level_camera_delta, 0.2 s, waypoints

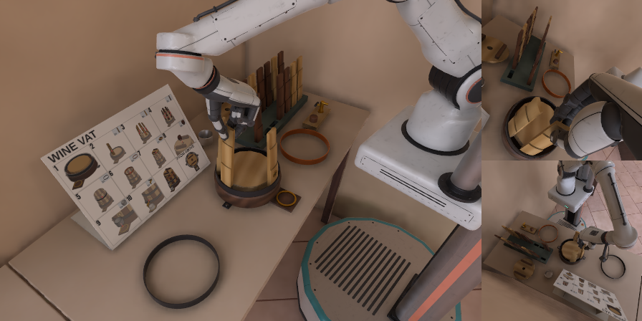R -32 522 673, -3 100 -1, 77 3 64, 5, tips 22 53 176, 34 78 178, 10 80 177, -15 61 79, -31 59 72. Camera 1533, 0 68 73, 100 0 0

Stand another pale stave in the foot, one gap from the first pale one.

R501505500500500500495t506535485i495481492m498483491r500500500l501500500
